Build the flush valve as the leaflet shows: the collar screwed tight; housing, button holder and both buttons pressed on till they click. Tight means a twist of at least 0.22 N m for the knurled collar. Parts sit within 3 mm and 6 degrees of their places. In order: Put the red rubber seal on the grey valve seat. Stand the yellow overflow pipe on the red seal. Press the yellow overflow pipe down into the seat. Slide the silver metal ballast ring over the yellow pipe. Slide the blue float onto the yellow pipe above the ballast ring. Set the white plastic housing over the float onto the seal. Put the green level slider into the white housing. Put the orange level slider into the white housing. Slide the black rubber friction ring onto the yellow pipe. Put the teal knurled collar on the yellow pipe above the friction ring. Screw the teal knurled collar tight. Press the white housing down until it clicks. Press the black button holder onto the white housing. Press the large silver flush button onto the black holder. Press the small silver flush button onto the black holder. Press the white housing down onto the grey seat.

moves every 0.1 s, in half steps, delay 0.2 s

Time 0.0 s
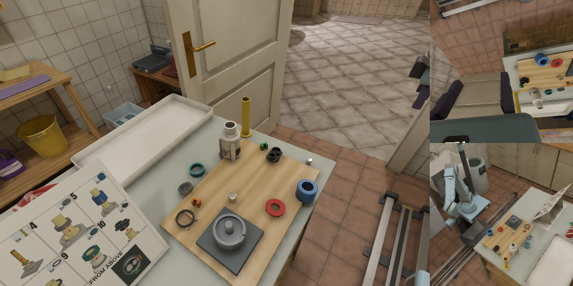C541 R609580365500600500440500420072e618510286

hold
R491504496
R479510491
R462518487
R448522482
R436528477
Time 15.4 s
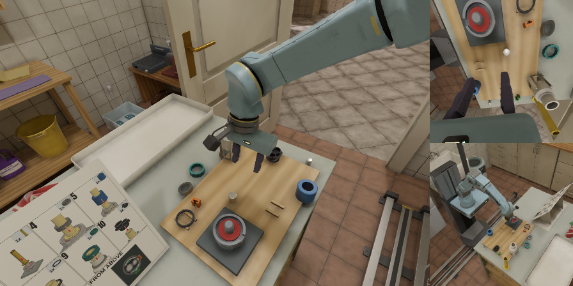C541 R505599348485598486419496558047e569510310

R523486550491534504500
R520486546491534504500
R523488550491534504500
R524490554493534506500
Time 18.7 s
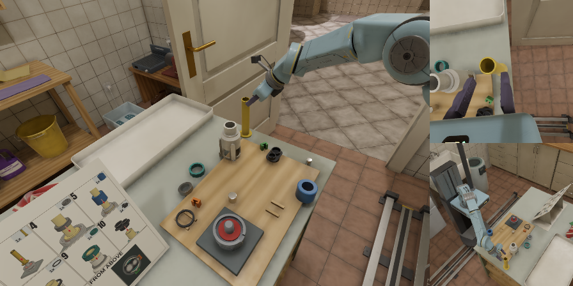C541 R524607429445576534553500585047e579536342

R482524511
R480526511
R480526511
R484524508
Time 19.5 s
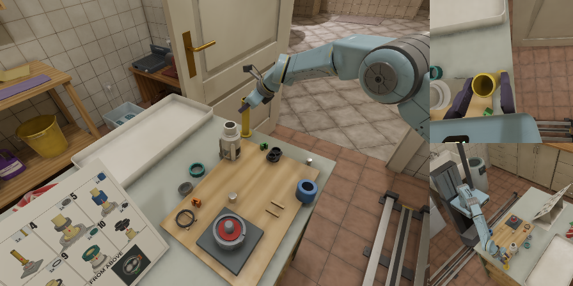C541 R517616433445576534553500585046e574547346

hold
hold
R500500500500500500460
R500500500500500500460
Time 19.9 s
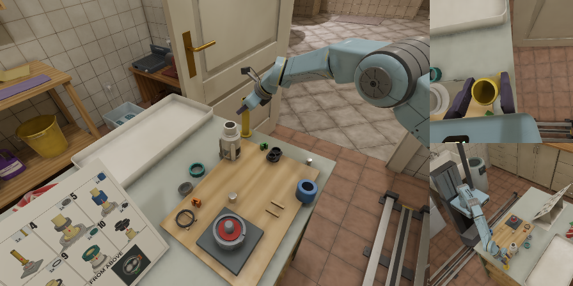C541 R516618433445576534553500585047e574548346

R500500500500500500460
R500500500500500500462
hold
hold
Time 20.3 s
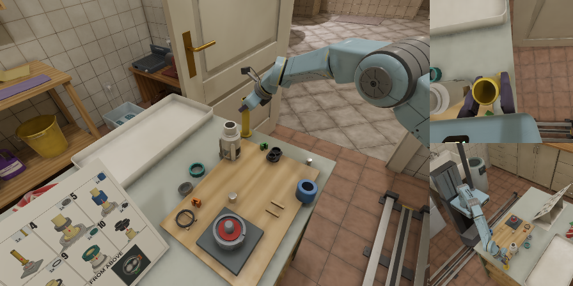C541 R516618433445576534553500585030e574548346

hold
R500500498
hold
hold
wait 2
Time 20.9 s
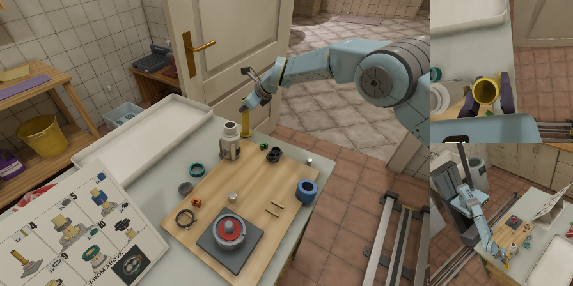C541 R515618433445576534553500585030e574548346

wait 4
R503484497
R505466497
R509448496
R508438492
R510434481500498500500e517448479
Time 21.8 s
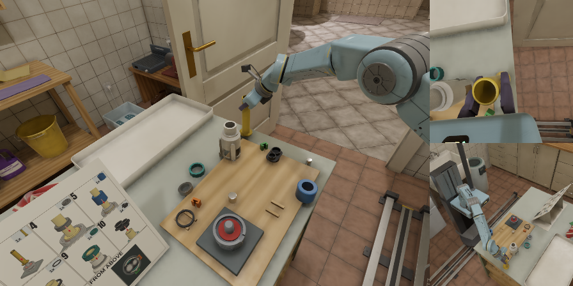C541 R516614432445576534553500585030e574545345

R515436469500496500500
R525450452500492500500
R531466434500486500500
R538476424500484500500
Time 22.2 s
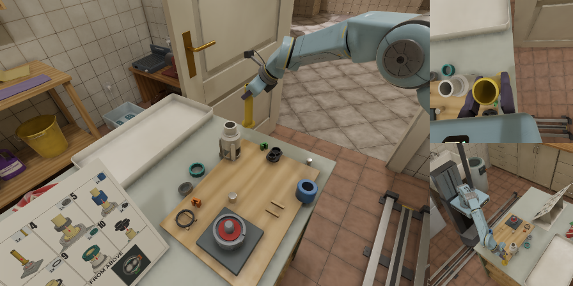C541 R519600428445576533551500586030e577534341

R540482424498484500500
R534486421498486500500
R525488419500484500500
R515488420500484500500
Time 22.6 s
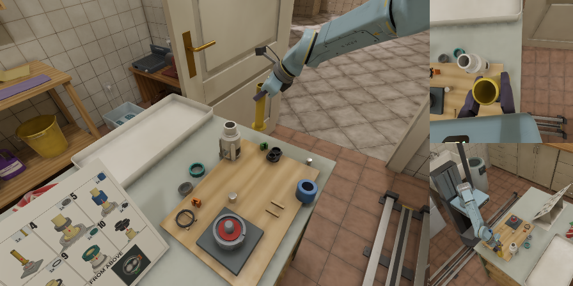C541 R526594413441576527542500591030e587519333

R506488424500484500500
R493490423500484498500
R482490420498486500500
R469492419498486500500
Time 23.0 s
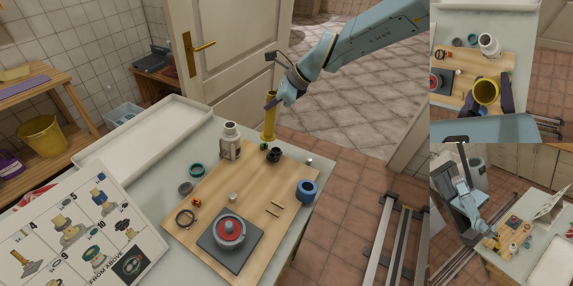C541 R530592396438576521531499595030e595509325

R462494423500486500500
R457498420500484500500
R457500422500486500500
R460498424500486500500
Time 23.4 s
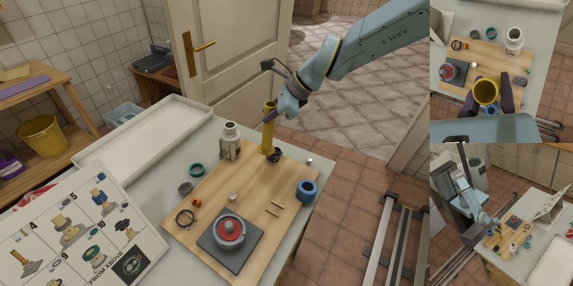C541 R525590380437576515522500598030e595503317

R460494425500486500500e494490477
R457492422500484500500e492490477
R457494422500484498500e488490476
R454492423500486500500
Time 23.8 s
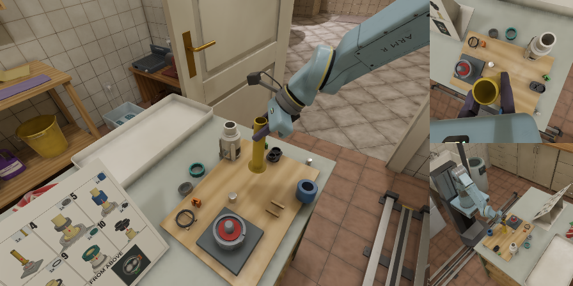C541 R515589361435576507510499600030e593500312

R453492421498486500500
R455492421500486500500
R457494422500486500500
R460496424500486500500
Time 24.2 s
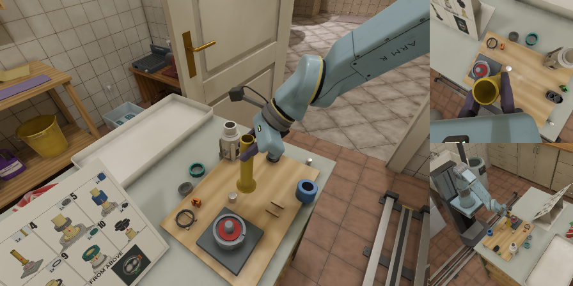C541 R505588344435576499498499600030e590498306

R461502427500486500500
R470514446500490500500
R481524466
R491524482498498500500
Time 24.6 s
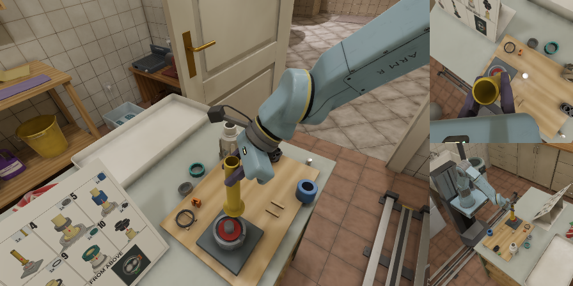C541 R496587327436576493488499599030e586497301

R497520488
R499512496500500500500
hold
R500500500
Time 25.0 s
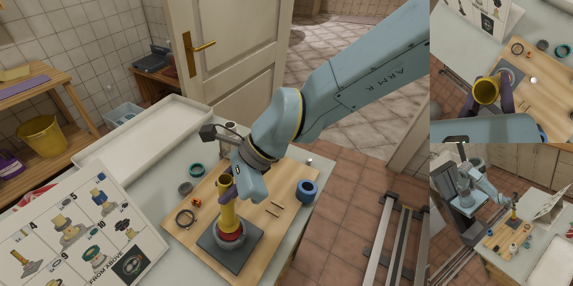C541 R494592322436576491486500599030e583499303

hold
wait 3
R499502502500500498500
R499504504
R499506502
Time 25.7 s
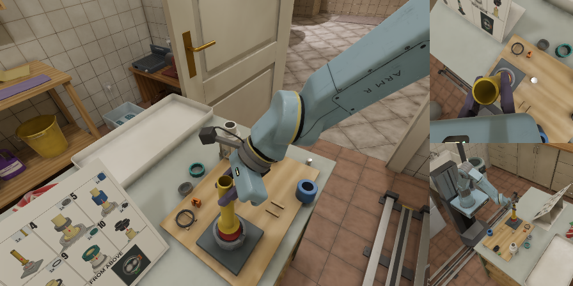C541 R493593322436576491486499599030e583500304

R500506500
R500506500
R500508502
R500510502
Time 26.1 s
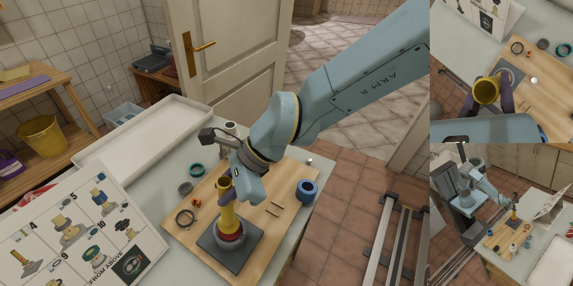C541 R493594322436577491486500599030e582500304

R500510500
R500510500
R500508500
R500506500
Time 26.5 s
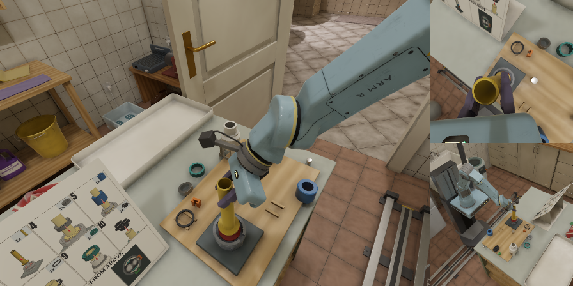C541 R493596323436577491486500599030e582501306

R500508502
R500508502
R500508502
R502508501
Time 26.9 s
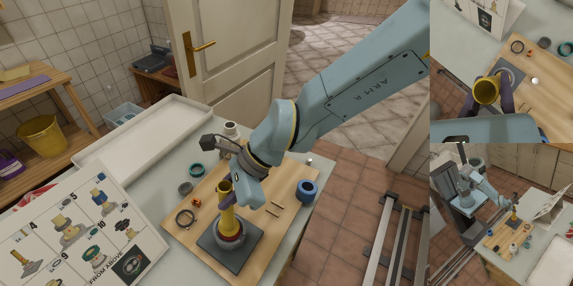C541 R493598323436577491486500599030e581502308

R502508501
R500508500
R500508500
R500508500
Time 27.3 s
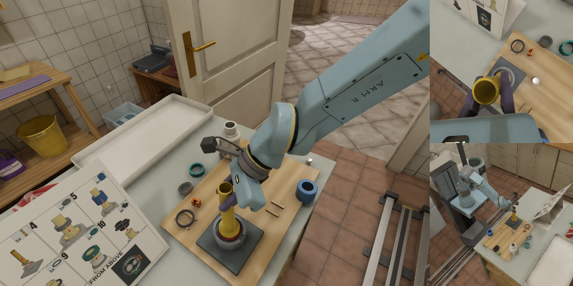C541 R493599323436576491486500599030e581503310

R502506500
R500504500
hold
hold
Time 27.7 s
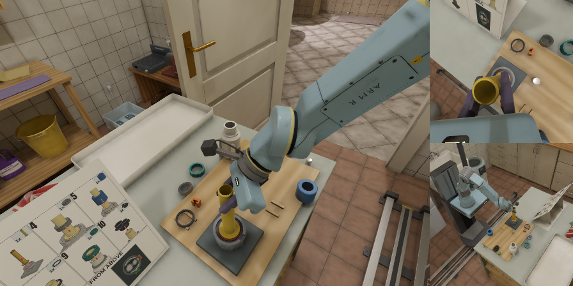C541 R493601323436576491486500599030e581504311

R500500500
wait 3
R500500500500500500530
hold
hold
